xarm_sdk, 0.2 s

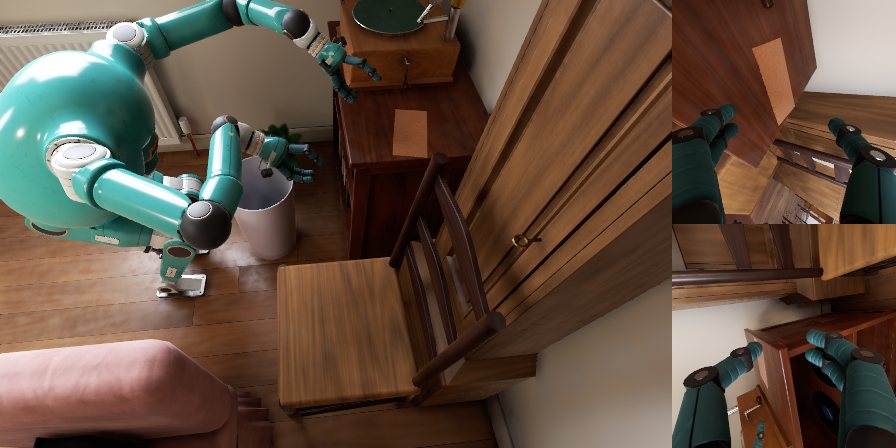R 609 -149 762, 86 -15 -49, -48 10 -87, 48, tips 0 -33 145, 12 33 147, -12 32 147. L 767 62 849, 73 -37 -58, 44 -39 81, 103, tips 0 59 147, 12 -61 148, -12 -61 148. Camera 601 -812 1502, 6 55 -84, 100 -10 0
right.set_servo_cartesian([609.4, -148.7, 761.9, -119.6, 0.8, -100.6])
right.set_gripper_position(323)
right.move_thumb(0.0, -32.9, 145.3)
right.move_index(11.5, 32.5, 146.7)
right.move_middle(-11.5, 31.8, 146.7)
left.set_servo_cartesian([766.8, 62.0, 848.9, 125.5, -6.7, 58.4])
left.set_gripper_position(694)
left.move_thumb(0.0, 59.5, 146.6)
left.move_index(11.5, -60.6, 147.5)
left.move_middle(-11.5, -60.6, 147.5)

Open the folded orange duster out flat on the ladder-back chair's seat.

right.set_servo_cartesian([609.4, -148.8, 761.6, -119.6, 0.8, -100.6])
right.set_gripper_position(324)
right.move_thumb(0.0, -33.2, 145.3)
right.move_index(11.5, 32.4, 146.8)
right.move_middle(-11.5, 31.7, 146.8)
left.set_servo_cartesian([808.1, 55.3, 838.9, 118.8, -3.6, 65.5])
left.set_gripper_position(661)
left.move_thumb(0.0, 53.5, 146.6)
left.move_index(11.5, -55.6, 147.6)
left.move_middle(-11.5, -55.6, 147.6)
